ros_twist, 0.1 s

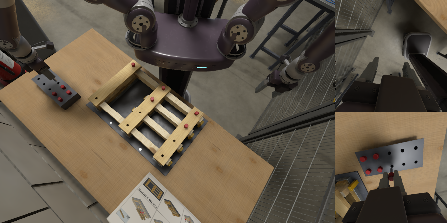R 183 -616 119, 0 -1 -100, -59 -81 0, 16. L 188 402 157, 0 0 -100, -20 -98 0, 69. Base. Camera 562 -85 768, -36 4 -93, -6 100 7

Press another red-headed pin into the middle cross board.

right_twist: {linear: {x: 0.048, y: 0.160, z: 0.128}, angular: {x: 0.00, y: 0.00, z: 0.00}}
right_gripper: {position: 0.000}
left_twist: {linear: {x: 0.000, y: 0.000, z: 0.000}, angular: {x: 0.00, y: 0.00, z: 0.00}}
left_gripper: {position: 0.069}
cmd_vel: {linear: {x: 0.000, y: 0.000}, angular: {z: 0.00}}
